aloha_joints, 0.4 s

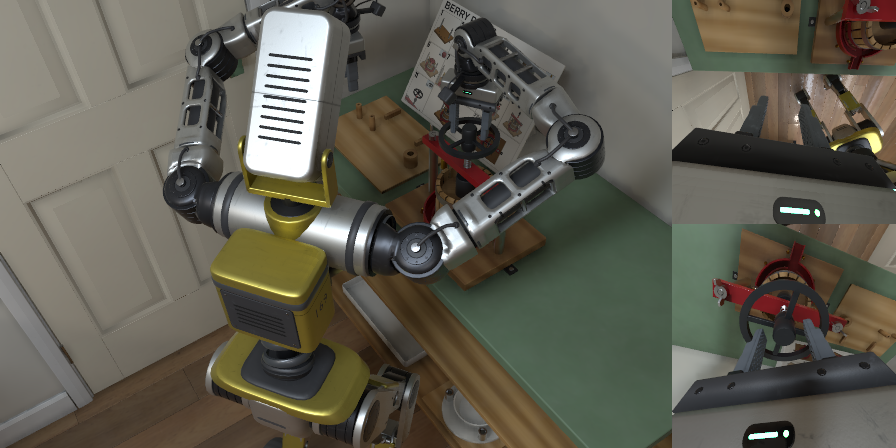R joints 122 44 -100 98 -65 99 -121, 425 -193 287, 0 0 -100, 7 100 0, 52. L joints 114 21 -84 76 -70 109 -166, 460 84 332, 0 0 -100, -72 -69 0, 44. Torso joints 330. Base. Camera -671 -473 1198, 61 34 -72, 40 -91 -9
[1.989, 0.363, -1.464, 1.334, -1.230, 1.900, -2.901, 0.40, 2.130, 0.759, -1.745, 1.709, -1.139, 1.732, -2.120, 0.48, 0.330, 0.000, 0.000, 0.000]

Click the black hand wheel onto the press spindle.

[1.988, 0.363, -1.465, 1.335, -1.231, 1.899, -2.900, 0.40, 2.212, 0.772, -1.728, 1.674, -1.078, 1.816, -2.142, 0.48, 0.330, 0.000, 0.000, 0.000]
